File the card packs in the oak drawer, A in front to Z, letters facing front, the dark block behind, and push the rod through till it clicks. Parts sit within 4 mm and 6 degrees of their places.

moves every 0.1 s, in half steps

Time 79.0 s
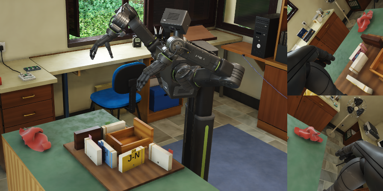C523 R453646726500600500404500472081t513490603i518589604m503589605r489590602l476588586e480608810 L513647632500600500596500529081t513510603i518411604m503410605r489410602l476412586e600639650

R502502504 L502502504
R502498504 L502498504
R502490504e501488497 L502490504e497486499
R502478504e501474497 L502476504e497474499
R502464504e501458497 L502464504e497458499
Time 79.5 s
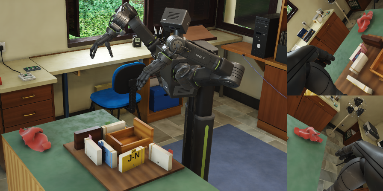C523 R453644726500600500404500472081t513490603i518589604m503589605r489590602l476588586e480607810 L513645632500600500596500529081t513510603i518411604m503410605r489410602l476412586e600638650

R502452504e502450499 L502452504e497448499
R502440504e503446496 L504440503e495442498
R502438504e503446496 L504438503e495442498
R502440504e503446496 L502440504e495444498
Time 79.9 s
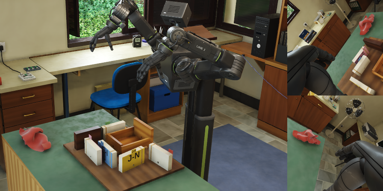C523 R453634726500600500404500472081t513490603i518589604m503589605r489590602l476588586e480598810 L513636632500600500596500529081t513510603i518411604m503410605r489410602l476412586e600629650

R502446504e504446498 L502446504e496444500
R502452504e504448498 L502452504e497446499
R502456504e501450497 L502454504e500450500
R502454504e501450497 L502454504e497450499
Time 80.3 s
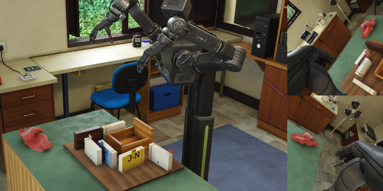C523 R453625726500600500404500472081t513490603i518589604m503589605r489590602l476588586e480589810 L513626632500600500596500529081t513510603i518411604m503410605r489410602l476412586e600620650

R502454504e501450497 L502454504e497448499
R502452504e501448497 L502452504e497448499
R502450504e501448497 L502450504e497446499
R502450504e501448497 L504450503e497446499
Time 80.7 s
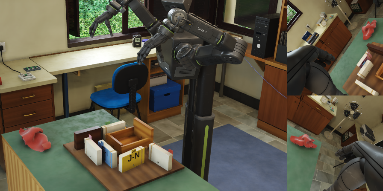C523 R453617726500600500404500472081t513490603i518589604m503589605r489590602l476588586e480580810 L513618632500600500596500529081t513510603i518411604m503410605r489410602l476412586e600611650

R502452504e501448497 L504452503e498446501
R502452504e501448497 L504450503e498446501
R502452504e501448497 L502452504e497446499
R502450504e501446497 L502450504e497446499
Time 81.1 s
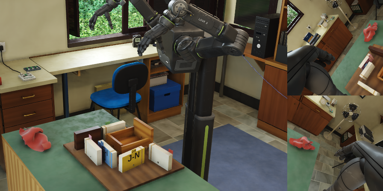C523 R453608726500600500404500472081t513490603i518589604m503589605r489590602l476588586e480571810 L513609632500600500596500529081t513510603i518411604m503410605r489410602l476412586e600602650

R502450504e501446497 L502450504e497446499
R502454504e501446497 L503454505e500448500
R502466504e499452498 L503466505e502456499
R502480504 L503480505e500470500
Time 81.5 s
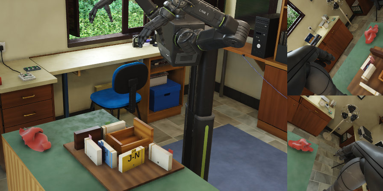C523 R453600726500600500404500472081t513490603i518589604m503589605r489590602l476588586e480562810 L513601632500600500596500529081t513510603i518411604m503410605r489410602l476412586e600593650

hold
hold
hold
B499502500
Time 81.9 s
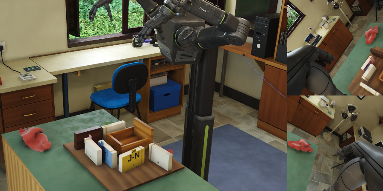C523 R453599726500600500404500472081t513490603i518589604m503589605r489590602l476588586e479561810 L513600632500600500596500529081t513510603i518411604m503410605r489410602l476412586e600592650

B498509499
B495518499
B493527498
B490536498
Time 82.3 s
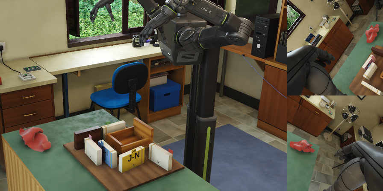C523 R456599722501600500404500472081t513490603i518589604m503589605r489590602l476588586e483560804 L515599628500600500596500528081t513510603i518411604m503410605r489410602l476412586e604592644

B488544497
B487550497
B486554496
B485556496
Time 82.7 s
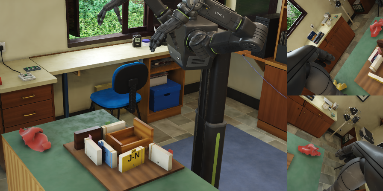C523 R467598704500600500404500473081t513490603i518589604m503589605r489590602l476588586e494560787 L526600609500600500596500527081t513510603i518411604m503410605r489410602l476412586e613592626

B485556496
B485555497
B486553497
B487549497
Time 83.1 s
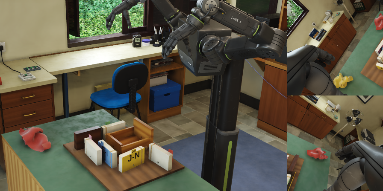C523 R479598684500600500403500474081t513490603i518589604m503589605r489590602l476588586e507561768 L537600589500600500596500526081t513510603i518411604m503410605r489410602l476412586e624592605

B489543497
B491535497
B493526498
B495516499
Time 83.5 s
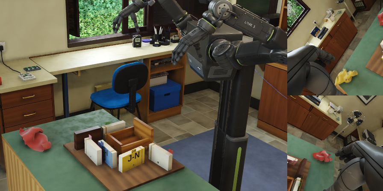C523 R487598671500600500403500475081t513490603i518589604m503589605r489590602l476588586e515561755 L544600575500600501597500526081t513510603i518411604m503410605r489410602l476412586e631592591

L499498510
hold
hold
hold
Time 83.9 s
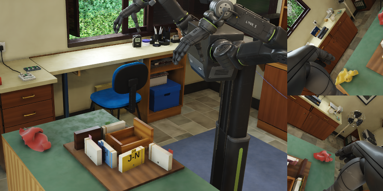C523 R487598671500600500403500475081t513490603i518589604m503589605r489590602l476588586e516561754 L544599576500600500597500526081t513510603i518411604m503410605r489410602l476412586e632592590

hold
hold
hold
hold
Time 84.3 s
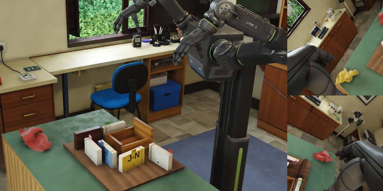C523 R488598670500600500403500475081t513490603i518589604m503589605r489590602l476588586e516560753 L544600574500600501597500526081t513510603i518411604m503410605r489410602l476412586e632592590

hold
hold
hold
hold
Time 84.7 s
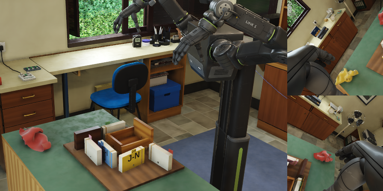C523 R487598671500600500403500475081t513490603i518589604m503589605r489590602l476588586e516561753 L544599575500600500597500526081t513510603i518411604m503410605r489410602l476412586e632592590

hold
R512522493497496499500t500501500i500499500m500499500r500499500l500499500e511490496
R520548482495494499500t500502501i500498501m500497500r500497500l500498501e522482490
R532584468490488499500t500507502i500495501m500496500r500497500l500498501e519486480
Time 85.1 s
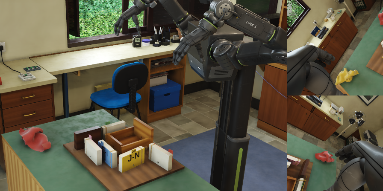C523 R489602669501600499404501473081t513491604i518588605m503588605r489588602l476587586e518559753 L544600575500600500597500526081t513510603i518411604m503410605r489410602l476412586e632592590

R539608455487486498500t500505501m500498500l500500501e501500469
R547626445485482495500t500504501i500498501r500497500l500498502e484516461
R550636439484480493500t500512501i500495501m500497500r500494500l500495503
R550640439484480493500t500502500i500496500m500495500r500496500l500498501
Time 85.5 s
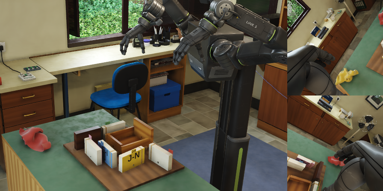C523 R496622659503600492407500464073t513499605i518583606m503586605r490584602l476584588e516561746 L544600575500600500597500526081t513510603i518411604m503410605r489410602l476412586e632592590

R553640440484480493500t500501499m500495500r500495500l500498501
R553640440484480493500t500499499i500499499m500495500l500498501e474548425
R555640439484480493500t500502500m500498500r500495500l501496502e470562423
R555642439483480491500t501519500i500490501m500494500r500496500l501495502e446602430
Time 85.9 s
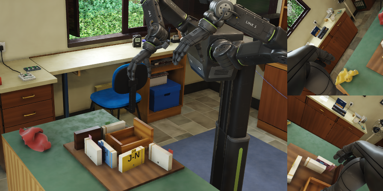C523 R504646648509598484412501453066t513501605i518579605m503579605r490578602l476581590e511570733 L544600575500600500597500526081t513510603i518411604m503410605r489410602l476412586e632592590

R554642437483480491500t500503500i500496500r500496500l500498501e424650444
R552642438483480491500t500500499i500497499m500495500r500496500l500496501e421688458
R549640437483480491500t499498499i500499499m500495500r500495500e440708463
R551640436483480491500t500500499i500500499m500498500r500496500l500495501e464720470
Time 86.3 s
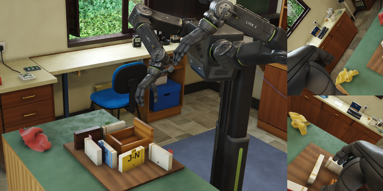C523 R514670636517596478419501442054t513507605i518573605m503573605r490573602l477575591e499599724 L544600575500600500597500526081t513510603i518411604m503410605r489410602l476412586e632592590

R552638438483482491500t500512499i500493500m500496499r500495500l500495500e492722477
R551632441485482490500t500502500i500497500m500498500r500498500l500497500e516710484
R545622446486484492500t500505500i500496500m500498500r500497500l500497500e535686489
R535600460490488494500t501514498i500491500m500495500e541644495
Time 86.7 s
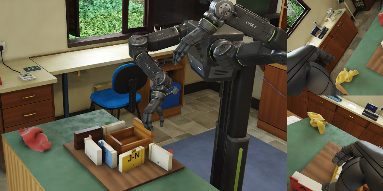C523 R522693625526593473426501433044t513513604i518569605m503570605r490569602l477570592e499635721 L544600575500600500597500526081t513510603i518411604m503410605r489410602l476412586e632592590

R525574472491492496500t500499500i500499500m500499500e537602497
R513540486i500501500m500498500e524558498
R504520495i500503500
hold
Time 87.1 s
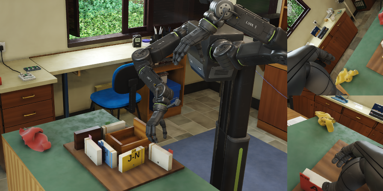C523 R526702621529591471429500430041t513513604i518567605m503567605r490567602l477569592e504648720 L544600575500600500597500526081t513510603i518411604m503410605r489410602l476412586e632592589

hold
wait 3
R502502503
R503502505
hold
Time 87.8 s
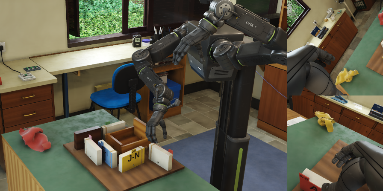C523 R526702621528591471428500430042t513512604i518567605m503567605r490567602l477569592e504649721 L544600575500600500597500526081t513510603i518411604m503410605r489410602l476412586e632592589

hold
hold
R501520502e510518501
R503540501t500503500i500498500m500498500r500497500l500497500e521540504
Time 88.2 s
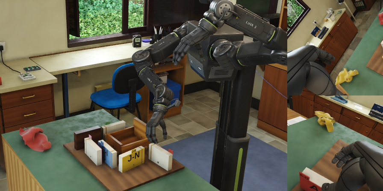C523 R526704621528591471428500430042t513512604i518567605m503567605r490567602l477569592e505650721 L544600575500600500597500526081t513510603i518411604m503410605r489410602l476412586e632592589

R504556502t500504500m500499500e529558506
R504560502t501509499i500496500m500498500r500496500l500496500e533560509
R502554503t500502500m500497500e533556509
R501546502t500504500i500497500m500498500e532548507
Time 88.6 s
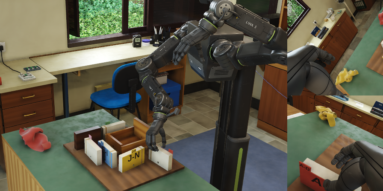C523 R526713621529591471428500430033t513518604i518563605m503564605r490563602l477565592e510660723 L544600575500600500597500526081t513510603i518411604m503410605r489410602l476412586e632592589

R502530503t499498500i500499500e523530503
Rt500503500i500498500r500499500e512514500
Rt500498500i500500501m500499500
R501502502t500501500i500498500m500498500r500497500l500497500
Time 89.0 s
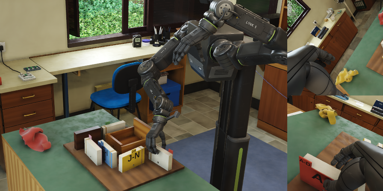C523 R526716621528591471428500430032t513518604i518562606m503563605r490562602l477564592e513664724 L544600575500600500597500526081t513510603i518411604m503410605r489410602l476412586e632592589

Rt500504500i500495500m500496500r500495500l500495500
Rt500504501i500494500m500496501r500495500l500495500
Rt500503500i500495500m500496500r500495500l500495500
Rt500504500i500494500m500495500r500495500l500495500
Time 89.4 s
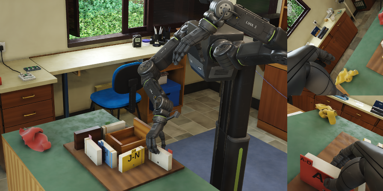C523 R526716621528591471428500430024t513521605i518556606m504558605r490556602l477558592e513664724 L544600575500600500597500526081t513510603i518411604m503410605r489410602l476412586e632592589

Rt499500500i500494500m500495500r500495500l500495500
Ri500499500m500495500r500495500l500495500
Rm500495500r500495500l500495500
Rt500502499m500495500r500499500l500495500
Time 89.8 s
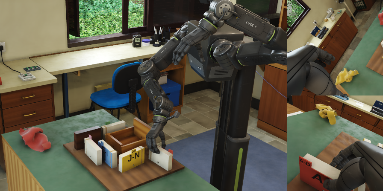C523 R526716621528591471428500430022t512518605i518554606m504552606r489551603l476551592e513664724 L544600575500600500597500526081t513510603i518411604m503410605r489410602l476412586e632592589

Rt500505499i500497499m500500499r500498499
Rt501512498i500494499m500499499r500498499
Rt502519495i500491497m500497498
R501496502t502522494i499490497m500495498r500497499l501498500
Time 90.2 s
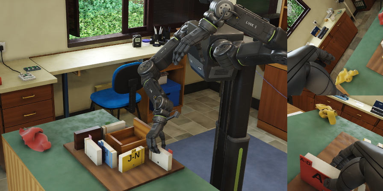C523 R526716621528591471428500430019t513521605i518553605m503552605r489551602l476549592e513664724 L544600575500600500597500526081t513510603i518411604m503410605r489410602l476412586e632592589

R501478502t501520494i499489496e498498501
R501452502e495498503
R502418503
R500390504
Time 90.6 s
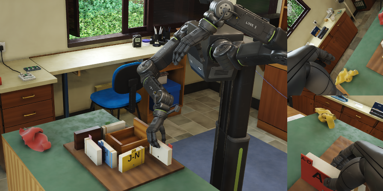C523 R526707621528591471428500430019t513521605i517553605m503552605r489550602l477548592e512664724 L544600575500600500597500526081t513510603i518411604m503410605r489410602l476412586e632592589

R495380515e457442501
R485390530503502501500e451434512
R465420559505504501500e448444539
R447450585508506502500e451460567
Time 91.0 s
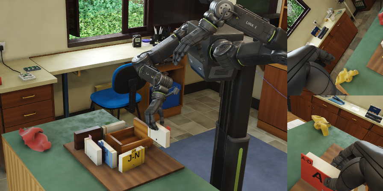C523 R522689627527592472427500432019t513521605i517553605m503552605r489550602l477548592e505655727 L544600574500600500597500526081t513510603i518411604m503410605r489410602l476412586e632592589

R433478609510506501500t499519494l500500499e454472593
R427494622510506501500e460474608
R421502628511506503500e469474615
R421504628511508503500e477472617
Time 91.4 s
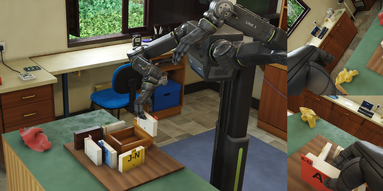C523 R509688648524594476424503435019t513521605i517553605m503552605r489550602l476549591e498651745 L544600575500600500597500526081t513510603i518411604m503410605r489410602l476412586e632592589

R426506620511508503500e485470610
R434512607510506501500
R454532577507504501500
R473554545e516520539
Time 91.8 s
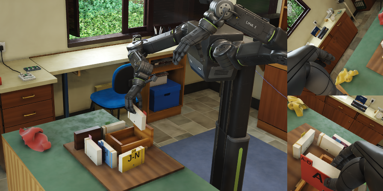C523 R498691664523595479422505437019t513521605i517553605m503552605r489550602l476549591e497648763 L544599575500600500597500526081t513510603i518411604m503410605r489410602l476412586e632593589

R490564519
R497556506
R502536503
hold
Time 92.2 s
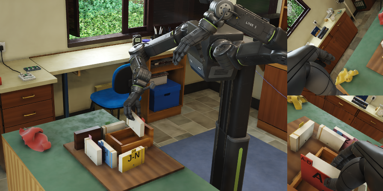C523 R498700665523595480422506438019t513521605i517553605m503552605r489550602l476549591e500653765 L544600574500600500597500526081t513510603i518411604m503410605r489410602l476412586e632592589

hold
Rt498519494
hold
R502502503
R505512504498494501500
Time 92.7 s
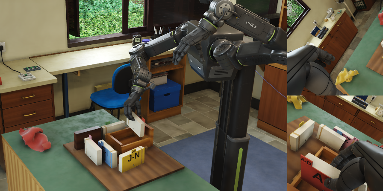C523 R498700666523595480422505438019t512521605i517553605m503552605r489551602l476549591e500654765 L544600575500600500597500526081t513510603i518411604m503410605r489410602l476412586e632592589

R508524507497488502500
R510526506496488500500
R509522504
R508516502496498498500
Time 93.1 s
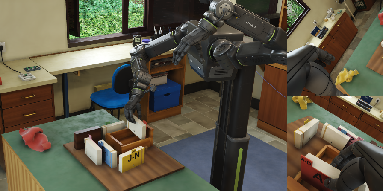C523 R499704666524595479426504433019t512521605i517553605m503552605r489551602l476549591e501655767 L544600575500600500597500526081t513510603i518411604m503410605r489410602l476412586e632592589

R505512501495500496500
R503514505493500492500
R498516508491500489500r501497499l499500500
R494524510493500483500
